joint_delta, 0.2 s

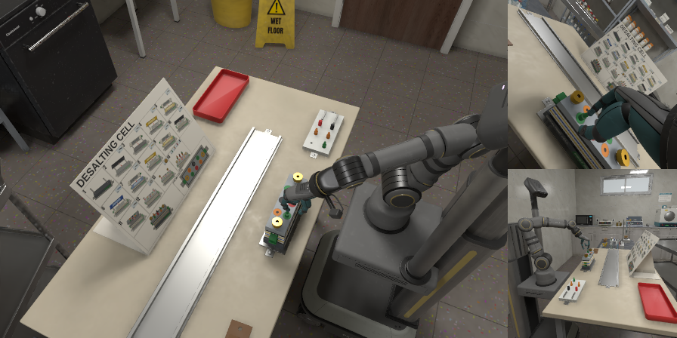R joints -16 -27 28 123 -10 50 40, 307 227 134, 1 1 -100, 99 17 1, 12, tips 13 22 104, 13 56 105, 6 37 63. Torso joints 386. Base. Camera 189 754 1033, 24 -54 -80, -92 -40 0

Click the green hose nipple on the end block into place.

R503503508520497483510499t501500500i500501500m500500500 B500500500
